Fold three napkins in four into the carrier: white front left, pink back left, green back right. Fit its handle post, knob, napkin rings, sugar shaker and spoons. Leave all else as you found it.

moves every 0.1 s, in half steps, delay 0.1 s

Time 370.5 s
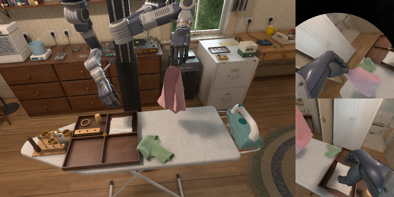C540 R456654432548588495511489401050t515514624i521579625m504580625r487580622l473582609e414630535 L527595423494599484533517593000t514457625i523449626m504448626r487453621l473451610e471569452

hold
hold
hold
hold
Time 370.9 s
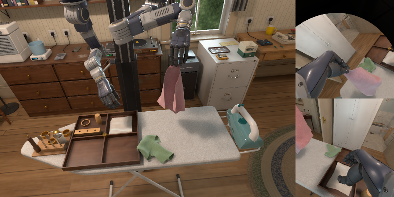C540 R456654432548588495511489401050t515514624i521579625m504580625r487580622l473582609e414630535 L527595423494599484533517593000t514457625i523449626m504448626r487453621l473451610e471569452

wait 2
R498500502
R498502502 L500500502
R500502502e501482504 Le498494502
Re501468506 Le497488505
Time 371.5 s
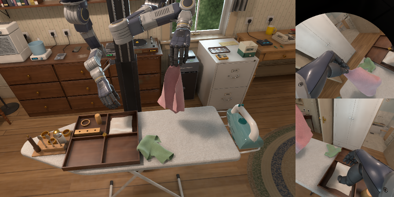C540 R456655432548588496512489401050t515514624i521579625m504580625r487580622l473582609e414630535 L528596423494599484533517593000t514457625i523449626m504448626r487453621l473451610e471569452

Re501464506 Le495484505
Re501466504 Le495484505
Re499468504 Le495484505
R498498502e498472502 L498498502e497486505
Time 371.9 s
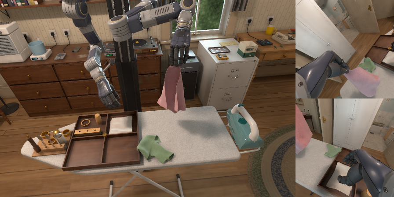C540 R456654432548588495512489401050t515514624i521579625m504580625r487580622l473582609e414622537 L528595423494598484533517593000t514457625i523449626m504448626r487453621l473451610e470566453

Re500480502 Le498490502
R500498502
hold
hold
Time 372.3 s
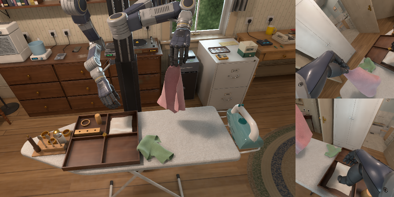C540 R456654432548588496512489401050t515514624i521579625m504580625r487580622l473582609e414618537 L527595423494599484533517593000t514457625i523449626m504448626r487453621l473451610e470563453

hold
hold
hold
hold
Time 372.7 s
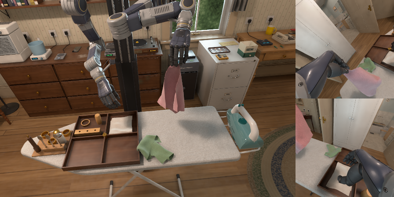C540 R456654432548588495511489401050t515514624i521579625m504580625r487580622l473582609e414618537 L528595423494599484533517593000t514457625i523449626m504448626r487453621l473451610e470564453

hold
hold
hold
hold
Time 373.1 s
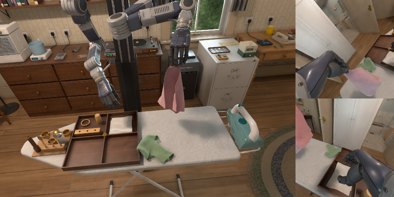C540 R456654432548588495512489401050t515514624i521579625m504580625r487580622l473582609e414618537 L528595423494599484533517593000t514457625i523449626m504448626r487453621l473451610e470564453

hold
hold
L501506506491500504500e503486495
L501514506479500508500e506472491
